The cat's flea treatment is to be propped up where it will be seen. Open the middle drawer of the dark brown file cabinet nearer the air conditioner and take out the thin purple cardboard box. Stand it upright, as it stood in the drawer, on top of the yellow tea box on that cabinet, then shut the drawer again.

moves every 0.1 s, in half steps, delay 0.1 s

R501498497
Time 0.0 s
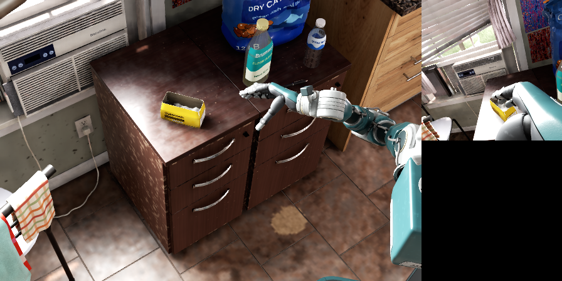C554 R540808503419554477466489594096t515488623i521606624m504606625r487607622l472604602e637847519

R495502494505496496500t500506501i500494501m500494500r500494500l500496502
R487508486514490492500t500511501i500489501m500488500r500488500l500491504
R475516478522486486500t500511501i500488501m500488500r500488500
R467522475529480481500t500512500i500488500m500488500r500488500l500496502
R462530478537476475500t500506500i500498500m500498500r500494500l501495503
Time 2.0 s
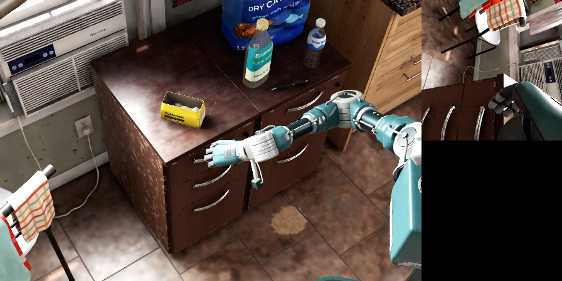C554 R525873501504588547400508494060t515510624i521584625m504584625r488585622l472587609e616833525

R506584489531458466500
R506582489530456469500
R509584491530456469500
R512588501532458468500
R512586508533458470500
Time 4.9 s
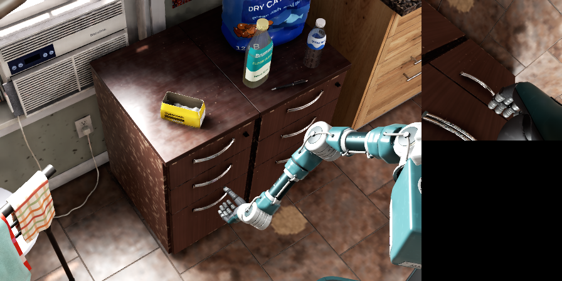C554 R530936510444518581510598486060t515509624i521584625m504584625r488585622l472587609e599846503

R500500504t500504500i500497500m500497500r500497500l500497500
R491504519t500505500i500495500m500495500r500495500l500495500
R482508539501502502500t500505500i500495500m500495500r500495500l500495500
R474512553t500504500i500495500m500495500r500495500l500495500
R470514560t500504500i500495500m500495500r500495500l500495500
R471510557500500500500t500504500i500495500m500495500r500495500l500495500
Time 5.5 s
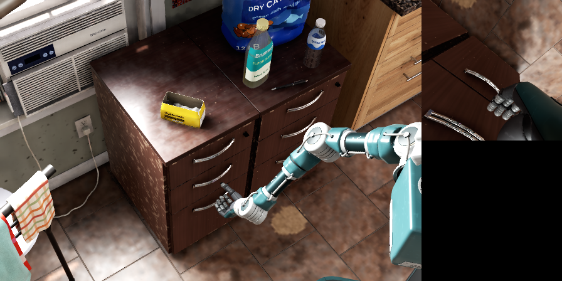C554 R527938518445517582510599486049t515515624i521579626m504578625r488579622l473581609e598846502

R474504549t500504500i500495500m500495500r500495500l500495500
R477500537t500504500i500495500m500495500r500495500l500495500
R482498528t500504500i500495500m500495500r500495500l500495500
R489498516t500504500i500494500m500495500r500495500l500495500
Rt500504500i500494500m500495500r500495500l500495500
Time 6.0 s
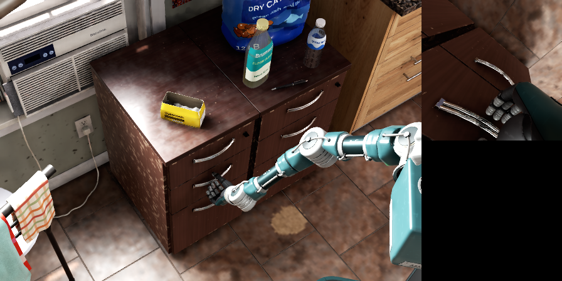C554 R520940530445517582509599486035t515521624i521570626m504570625r488571622l472572609e595846497

Rt500504500i500494500m500495500r500495500l500495500
Rt500505500i500494500m500495500r500495500l500495500
Rt500505500i500494500m500495500r500495500l500495500
Rt500505500i500494500m500495500r500495500l500495500
Rt500505500i500494500m500495500r500495500l500495500
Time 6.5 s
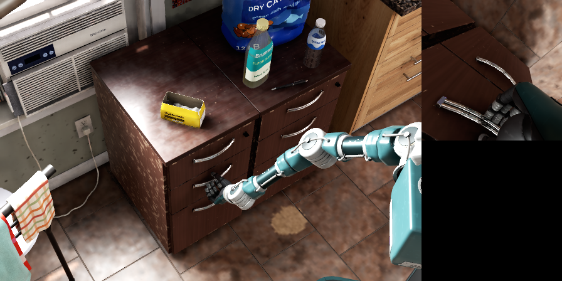C554 R519940531445517582509599486020t515527625i521561626m504562625r488563622l472564609e594846497

Rt500505500i500494500m500495500r500495500l500495500
Rt500505500i500494500m500495500r500495500l500495500
Rt499505500i500495500m500495500r500494500l500494500
Rt499505500m500495500r500494500
R503498497m500496500
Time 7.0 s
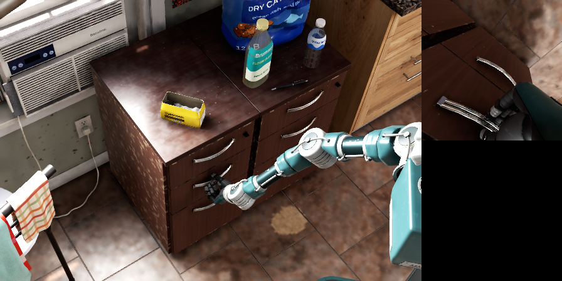C554 R519940531445517582509599486005t515534625i521554627m504554625r488555622l472556609e594846497

R509496490t502516494i499487495m500497498r500497499l501495500
R514496478t504531486i498480491m500495496r501495498
R524498465t506539478i497474487m501493495r501492496
R533498452t505536480l501497499
R542498437
